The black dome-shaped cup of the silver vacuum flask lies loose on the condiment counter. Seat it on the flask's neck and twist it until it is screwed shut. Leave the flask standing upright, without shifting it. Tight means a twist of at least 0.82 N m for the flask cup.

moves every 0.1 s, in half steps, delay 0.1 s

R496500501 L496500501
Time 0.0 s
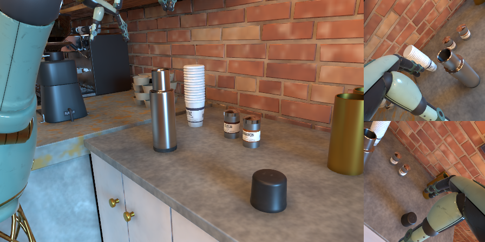C517 R487490383500600500577500564081t513490603i518589604m503590605e460490337 L453503455500600500423500436081t513510603i518411604m503411605e388485458

R504512496506504500500 L497498503496498496500
R519532491513510502500 L498498507489496485500
R533552486520516504500e537558464 L499498511484494477500
R540562482524520505500e546578464 L501498516481492474500
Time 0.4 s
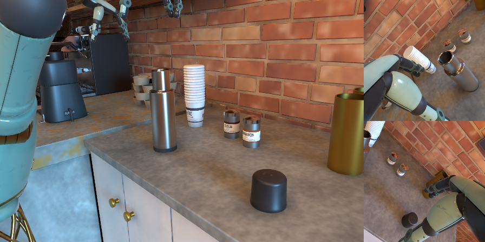C517 R492497382498600509581496558081t513490603i518589604m503590605e465497332 L454503456510599493425503434081t513510603i518411604m503411605e385486462

R545568481527522505500e537586464 L502500517480492472500
R545568481527524505500e524584464 L502504517479492471500
R545568481527524505500e514584465 L499508517477492469500
R542568481528522504500 L498512515477490469500
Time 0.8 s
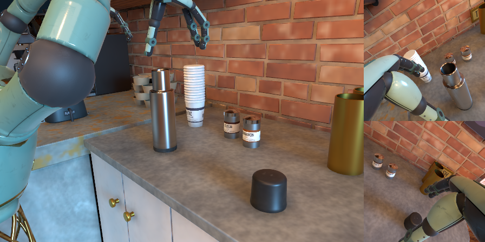C517 R503512379497595530590490542081t513490603i518589604m503590605e471516324 L456503459532592479431508428081t513510603i518411604m503411605e378491470

R542568481528522504500 L499518517479490471500
R545568481527522505500 L501522516479492471500
R545570481527522505500 L504524516479492471500
R545570481527522505500 L504528516480490472500
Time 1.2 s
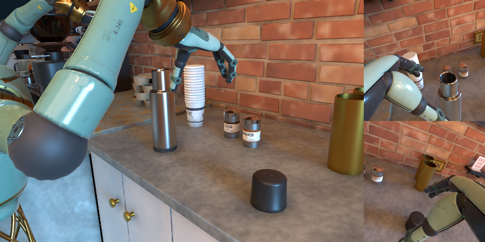C517 R513527375500587550596487523081t513490603i518589604m503590605e467532317 L457507463554578468438511422081t513510603i518411604m503411605e370497477

R545570481527524505500 L502534517480490472500
R545570481527524505500 L502538517479492471500
R543570482525522504500 L502540514479492471500
R543570482525524504500 L502544514479492471500
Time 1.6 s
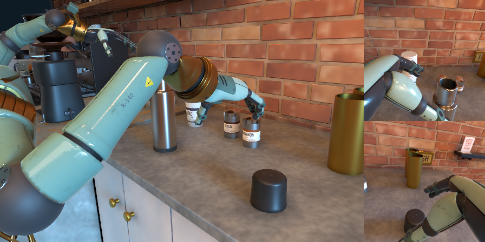C517 R524542372506575566599489504081t513490603i518589604m503590605e461543313 L459515466571559462446511417081t513510603i518411604m503411605e364506482

R543570482527524505500 L502548514479492471500
R543570482528522504500e486530499 L504552516479490471500
R540568482525522504500 L505556514479490471500
R539560483522520504500 L505560514479492471500
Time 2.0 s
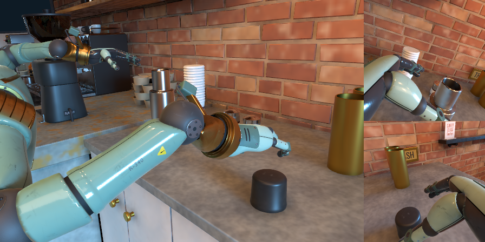C517 R535557368515560578599494486081t513490603i518589604m503590605e457549313 L461525469584535460454509412081t513510603i518411604m503411605e363518487

R533552486520518504500 L504562513479492471500
R527546489517516504500 L502566514479490471500
R517530492513512502500 L504566513480490469500
L504564510483492472500
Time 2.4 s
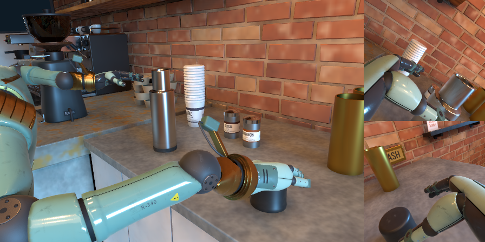C517 R542567366522550584597500474081t513490603i518589604m503590605e458551314 L463539472592509462461504408081t513510603i518411604m503411605e365534489

R499502499 L502558509484494477500
L501552510485494481500e515558492
L500536506491496487500
hold
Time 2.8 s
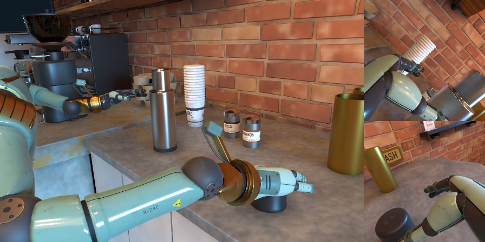C517 R542567366523550584596500474081t513490603i518589604m503590605e458551314 L464549474593492465465500406081t513510603i518411604m503411605e367545488

L497502500
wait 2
L496500501
R494498500
R493496501
R491496502
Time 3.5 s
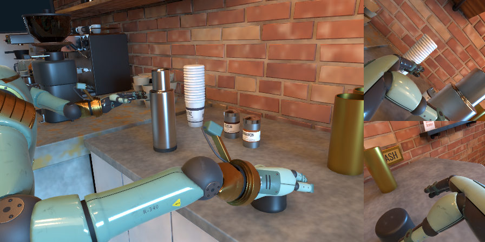C517 R542567366523550583596500474081t513490603i518589604m503590605e458551314 L464550474593491466465500406081t513510603i518411604m503411605e367546488

R493498501
hold
hold
hold
Re506476495
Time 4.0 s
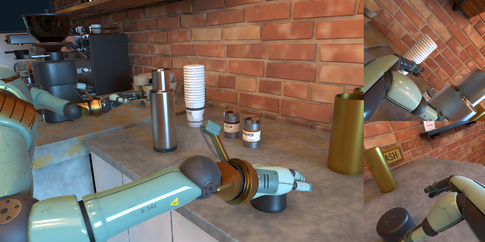C517 R541567366523550583596500474081t513490603i518589604m503590605e458551314 L464550474593491466465500406081t513510603i518411604m503411605e367546488

Re509460492
Re507460493
Re507464496
Re510466499
